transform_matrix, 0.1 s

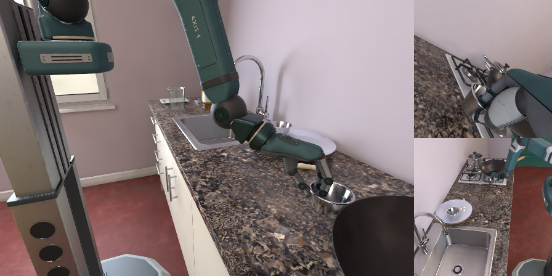R 519 -486 108, 25 -28 -93, 62 -69 37, 0, tips 16 39 124, 21 54 125, 4 54 125. Camera 194 -773 371, 31 88 -36, 94 -33 -1
matrix: 0.742 0.622 0.251 0.519 0.671 -0.688 -0.278 -0.486 0.000 0.374 -0.927 0.108; gripper: 0.000; thumb: 0.016 0.039 0.124; index: 0.021 0.054 0.125; middle: 0.004 0.054 0.125

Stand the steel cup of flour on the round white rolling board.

matrix: 0.742 0.623 0.250 0.520 0.671 -0.688 -0.277 -0.486 -0.001 0.373 -0.928 0.108; thumb: 0.016 0.050 0.121; index: 0.021 0.047 0.123; middle: 0.004 0.050 0.123
